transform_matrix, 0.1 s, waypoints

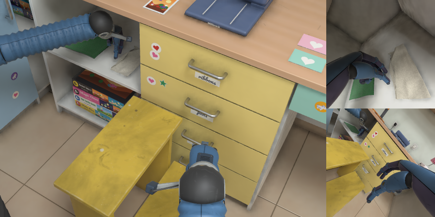R 677 87 638, 9 19 -98, 42 88 21, 65, tips 15 1 143, 24 81 142, 6 81 142, -9 31 71. L 597 814 446, 2 2 -100, -40 -92 -2, 13, tips 15 -27 144, 24 -56 142, 6 -56 142, -9 -32 71. Camera 457 -385 1448, 18 65 -74, 97 -24 3
right matrix: -0.904 0.418 0.086 0.677 0.427 0.884 0.191 0.087 0.004 0.210 -0.978 0.638; gripper: 0.065; thumb: 0.015 0.001 0.143; index: 0.024 0.081 0.142; middle: 0.006 0.081 0.142; ring: -0.009 0.031 0.071
left matrix: 0.915 -0.402 0.017 0.597 -0.402 -0.915 0.019 0.814 0.008 -0.024 -1.000 0.446; gripper: 0.013; thumb: 0.015 -0.027 0.144; index: 0.024 -0.056 0.142; middle: 0.006 -0.056 0.142; ring: -0.009 -0.032 0.071

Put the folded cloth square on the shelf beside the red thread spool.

right matrix: -0.902 0.422 0.089 0.677 0.432 0.881 0.193 0.087 0.003 0.212 -0.977 0.637; gripper: 0.064; middle: 0.007 0.082 0.142
left matrix: 0.917 -0.398 0.014 0.597 -0.399 -0.917 0.024 0.815 0.004 -0.027 -1.000 0.446; gripper: 0.014; index: 0.024 -0.055 0.141; middle: 0.006 -0.056 0.143; ring: -0.009 -0.032 0.070
